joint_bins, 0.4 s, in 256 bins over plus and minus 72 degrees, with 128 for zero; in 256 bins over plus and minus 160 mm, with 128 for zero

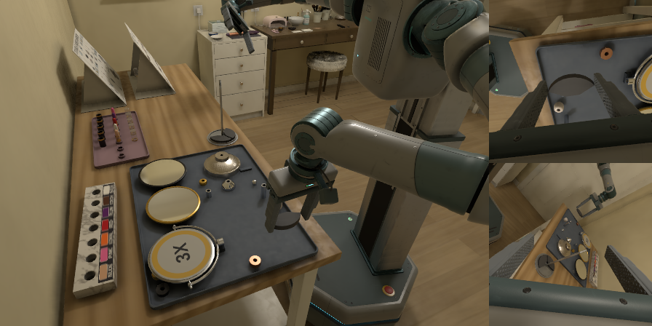R joints 77 84 -85 93 -21 85 -147, 454 -403 308, -10 94 -34, 61 32 72, 128. L joints 43 78 -55 129 -100 76 156, 429 369 104, 6 -20 -98, 95 31 0, 83. Torso joints 743. Base. Camera 583 848 614, -9 -81 -58, -99 11 0

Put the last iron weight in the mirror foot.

128 128 128 131 128 126 129 255 128 128 128 128 128 128 128 146 128 129 124 128
